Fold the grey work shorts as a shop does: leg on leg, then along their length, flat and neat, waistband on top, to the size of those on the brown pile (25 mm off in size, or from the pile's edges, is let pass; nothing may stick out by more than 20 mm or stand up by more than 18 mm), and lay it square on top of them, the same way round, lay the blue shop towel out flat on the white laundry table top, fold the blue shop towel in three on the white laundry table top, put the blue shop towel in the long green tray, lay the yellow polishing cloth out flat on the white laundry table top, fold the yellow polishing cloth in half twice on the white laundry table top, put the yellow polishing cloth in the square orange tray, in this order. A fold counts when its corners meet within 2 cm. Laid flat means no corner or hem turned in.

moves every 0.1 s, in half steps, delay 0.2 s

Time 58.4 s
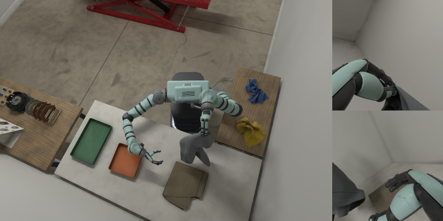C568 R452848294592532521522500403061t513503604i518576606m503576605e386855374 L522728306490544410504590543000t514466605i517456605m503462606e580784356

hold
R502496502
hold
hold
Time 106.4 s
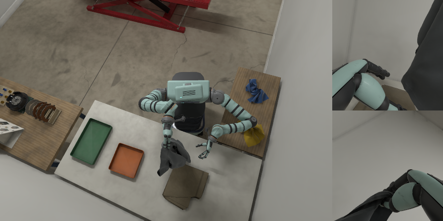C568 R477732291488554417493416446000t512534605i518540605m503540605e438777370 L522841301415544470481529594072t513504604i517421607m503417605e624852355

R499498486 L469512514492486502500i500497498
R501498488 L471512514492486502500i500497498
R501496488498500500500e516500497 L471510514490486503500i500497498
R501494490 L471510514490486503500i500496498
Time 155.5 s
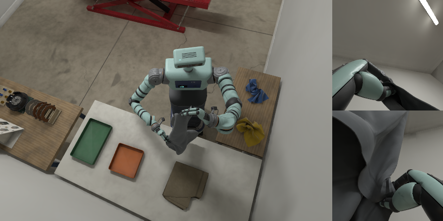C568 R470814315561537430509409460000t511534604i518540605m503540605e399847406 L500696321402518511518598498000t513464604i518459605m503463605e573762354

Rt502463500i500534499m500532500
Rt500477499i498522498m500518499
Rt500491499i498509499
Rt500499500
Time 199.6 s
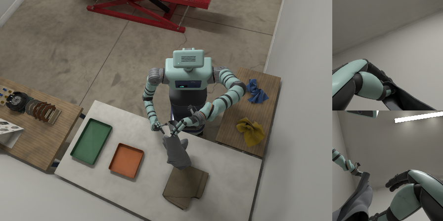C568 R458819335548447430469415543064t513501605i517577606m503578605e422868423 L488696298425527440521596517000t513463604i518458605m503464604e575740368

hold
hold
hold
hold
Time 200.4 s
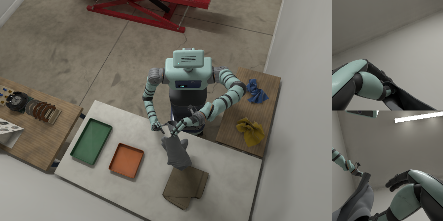C568 R458819335548447430469415543064t513501605i517577606m503578605e422868423 L488696298425527440521596517000t513463604i518458605m503464604e575740368

hold
hold
hold
hold
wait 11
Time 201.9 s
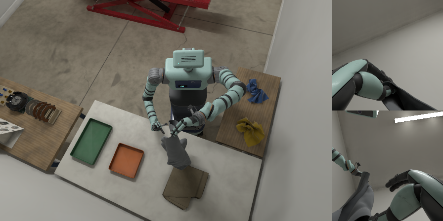C568 R458819335548447430469415543064t513501605i517577606m503578605e422868423 L488696298425527440521596517000t513463604i518458605m503464604e575740368

hold
hold
hold
hold
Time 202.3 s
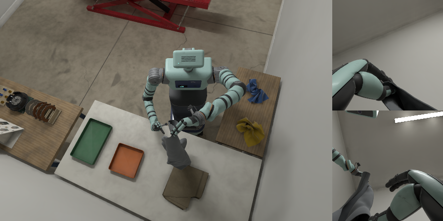C568 R458819335548447430469415543064t513501605i517577606m503578605e422868423 L488696298425527440521596517000t513463604i518458605m503464604e575740368

hold
hold
hold
hold
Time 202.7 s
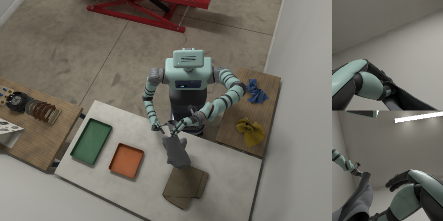C568 R458819335548447430469415543064t513501605i517577606m503578605e422868423 L488696298425527440521596517000t513463604i518458605m503464604e575740368

hold
hold
hold
hold
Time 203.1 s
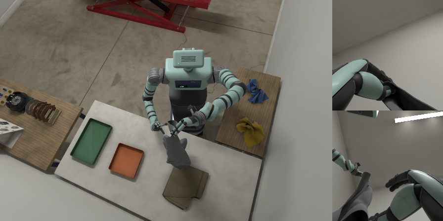C568 R458819335548447430469415543064t513501605i517577606m503578605e422868423 L488696298425527440521596517000t513463604i518458605m503464604e575740368

hold
hold
hold
hold
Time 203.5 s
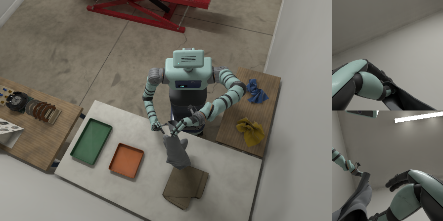C568 R458819335548447430469415543064t513501605i517577606m503578605e422868423 L488696298425527440521596517000t513463604i518458605m503464604e575740368

hold
hold
hold
hold
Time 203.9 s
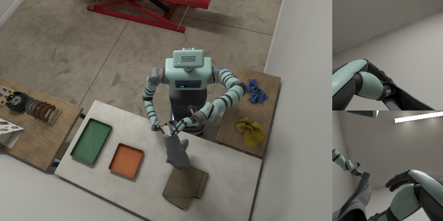C568 R458819335548447430469415543064t513501605i517577606m503578605e422868423 L488696298425527440521596517000t513463604i518458605m503464604e575740368

hold
hold
hold
hold
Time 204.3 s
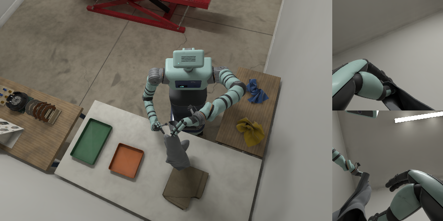C568 R458819335548447430469415543064t513501605i517577606m503578605e422868423 L488696298425527440521596517000t513463604i518458605m503464604e575740368

hold
hold
hold
hold
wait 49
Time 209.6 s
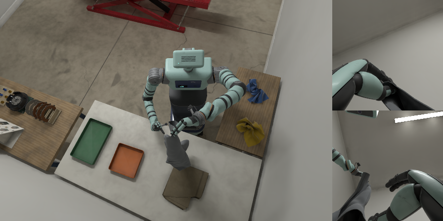C568 R458819335548447430469415543064t513501605i517577606m503578605e422868423 L488696298425527440521596517000t513463604i518458605m503464604e575740368

hold
hold
hold
hold
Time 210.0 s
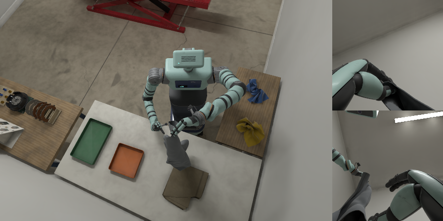C568 R458819335548447430469415543064t513501605i517577606m503578605e422868423 L488696298425527440521596517000t513463604i518458605m503464604e575740368

hold
hold
hold
hold
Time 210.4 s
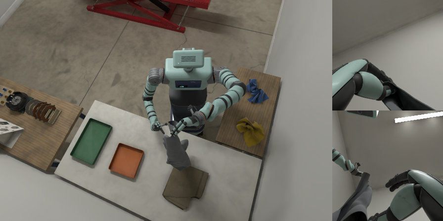C568 R458819335548447430469415543064t513501605i517577606m503578605e422868423 L488696298425527440521596517000t513463604i518458605m503464604e575740368

hold
hold
hold
hold
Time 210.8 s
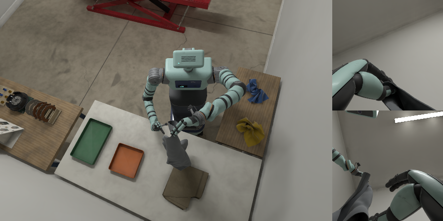C568 R458819335548447430469415543064t513501605i517577606m503578605e422868423 L488696298425527440521596517000t513463604i518458605m503464604e575740368

hold
hold
hold
hold
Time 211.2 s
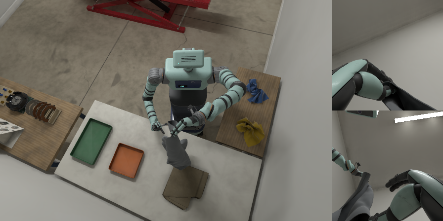C568 R458819335548447430469415543064t513501605i517577606m503578605e422868423 L488696298425527440521596517000t513463604i518458605m503464604e575740368

hold
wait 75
R510490494
R517482483
R525474473
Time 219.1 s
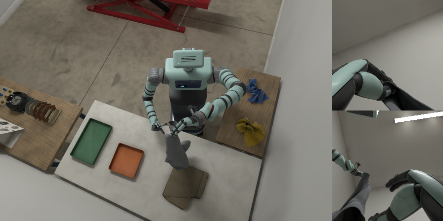C568 R458818335548447430469415543064t513501605i517577606m503578605e422868423 L488696298425527440521596517000t513463604i518458605m503464604e575740368

R531470469
R533470469
R529472473
R523472479
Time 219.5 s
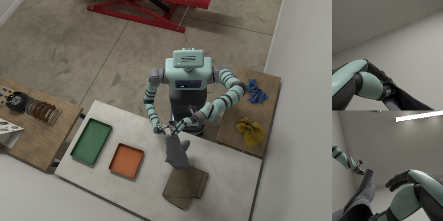C568 R464813328548447430469415543064t513501605i517577606m503578605e425868415 L488696298425527440521596517000t513463604i518458605m503464604e575740368

R519474481
R517474483
R513476485
R512476488
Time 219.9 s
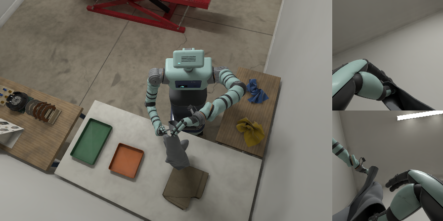C568 R469808322548447430469415543064t513501605i517577606m503578605e429867408 L488696298425527440521596517000t513463604i518458605m503464604e575740369

R512478490
R512480492
R510484492
R506488494
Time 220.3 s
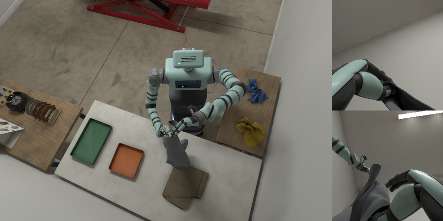C568 R471803319548447430469415543064t513501605i517577606m503578605e430865403 L488696298425527440521596517000t513463604i518458605m503464604e575740369

R502490498
hold
hold
hold
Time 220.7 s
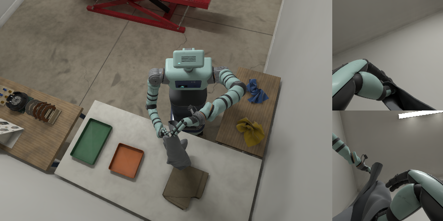C568 R472802317548447430469415543064t513501605i517577606m503578605e431864400 L488696298425527440521596517000t513463604i518458605m503464604e575740369

hold
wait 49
R498494500m500499500
R494494496t500504500i500497500m500495500
R494494496
